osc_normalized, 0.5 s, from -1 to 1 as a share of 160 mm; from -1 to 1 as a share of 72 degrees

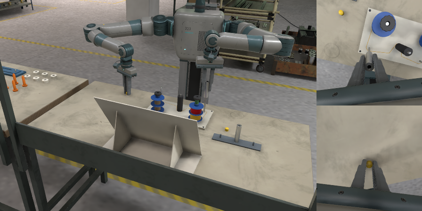R 405 -371 15, 0 0 -100, -57 -82 0, 17. L 534 94 153, 0 0 -100, 20 -98 0, 21. Base. Camera 1898 99 787, -86 -16 -48, -20 98 2

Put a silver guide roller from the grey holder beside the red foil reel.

[0.000, 0.000, 0.000, 0.000, 0.000, 0.000, 0.85, -0.002, -0.001, -0.207, 0.000, 0.000, 0.000, 0.82, 0.000, 0.000, 0.000]
